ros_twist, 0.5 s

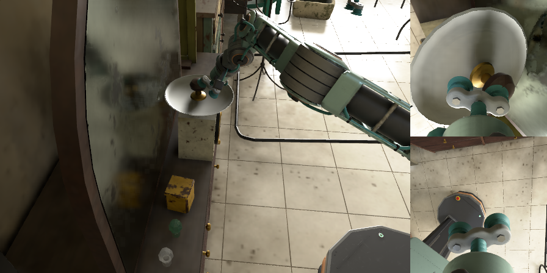R 527 -7 470, -2 16 -99, 80 -59 -11, 40. L 725 355 259, 50 17 -85, 80 27 53, 0. Camera 76 902 858, 56 -46 -69, -63 -77 0

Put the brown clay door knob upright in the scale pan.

right_twist: {linear: {x: 0.000, y: 0.000, z: 0.000}, angular: {x: 0.00, y: 0.00, z: 0.00}}
right_gripper: {position: 0.040}
left_twist: {linear: {x: 0.001, y: 0.000, z: -0.004}, angular: {x: 0.01, y: -0.02, z: -0.02}}
left_gripper: {position: 0.040}
